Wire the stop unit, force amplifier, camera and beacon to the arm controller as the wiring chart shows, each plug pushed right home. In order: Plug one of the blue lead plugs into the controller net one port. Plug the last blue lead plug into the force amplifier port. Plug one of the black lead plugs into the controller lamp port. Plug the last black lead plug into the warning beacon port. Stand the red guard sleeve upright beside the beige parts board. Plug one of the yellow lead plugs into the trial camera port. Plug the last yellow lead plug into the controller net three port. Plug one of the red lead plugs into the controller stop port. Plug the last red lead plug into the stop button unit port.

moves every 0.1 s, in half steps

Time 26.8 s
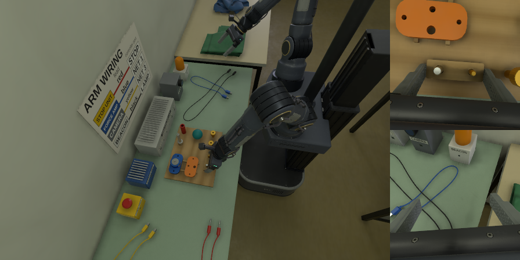C558 R522704511431571485478500598110e614604513 L498744354463593507521501598090e544616342

L529494512500502500516
L520496508
L509496504
hold
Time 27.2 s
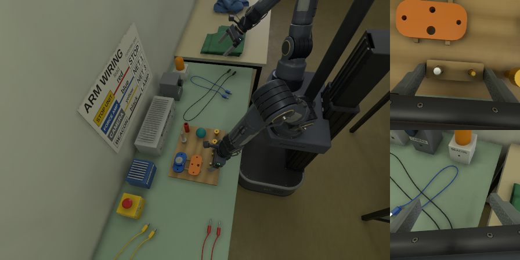C558 R522704511431571485478500598110e614604513 L502744356463593508522501598101e545615342

hold
hold
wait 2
R480506492501508496487 L506472499
R455514482501518496464 L510444500502500500488
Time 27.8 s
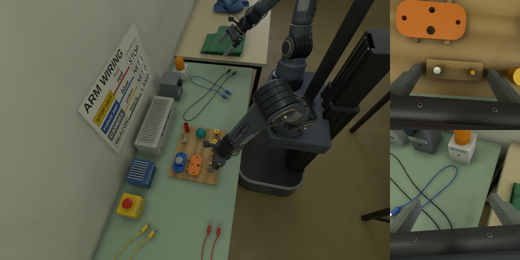C558 R520704511432572486480500598110e613604514 L503742356463593508522501598106e547614342

R432520464498526502500e449544571 L504422509508504500500
R423524450496532509460e433574600 L492416520516510498472
R428524426493536516463e409598605 L468432538526520496500
R447528403491538514463e378612586 L446452560537528493476
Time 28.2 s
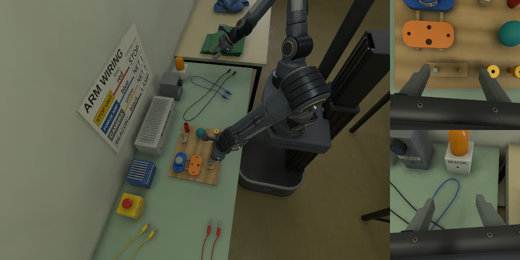C558 R505709501427569499501502600058e599618531 L500727360465592519529491595078e561606342

R476526387487538507500e361592538 L446466576545532492500
R505528380484536493487e357562492 L462466583547534491485e466542452
R538530387486532475500e375530455 L489466585544534488500e466540461
R562534393486530458496 L510466586543534484490
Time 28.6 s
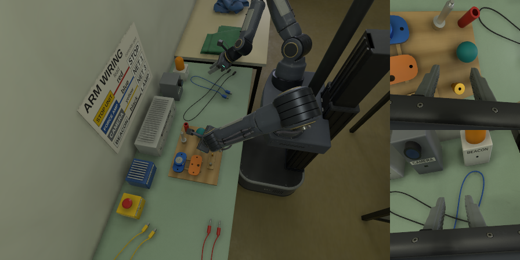C558 R505716477431572510527511596031e571632532 L492720376480582553547460579048e556614333

R581536405487532445500 L525466589543532480500
R595536413488532437500e423514440 L531466589542532476497
R594542427489528445500e432528452 L533466589537532473500
R581552440490524457500e435540459 L529466590534534470497
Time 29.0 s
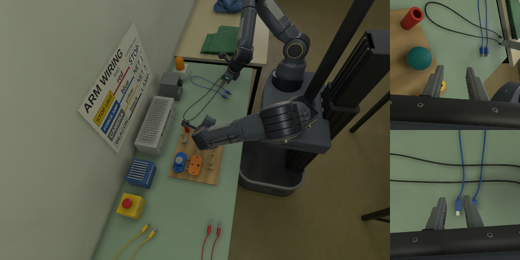C558 R523723459467593515550504587027e555634520 L498713394508564576554433551035e547622330

R552558466494516475500e449542473 L520466586532534468500
R523556484497508488500e462540486 L512466579531534466500
R506540499 L506470569525528467500
L500474555520524473500
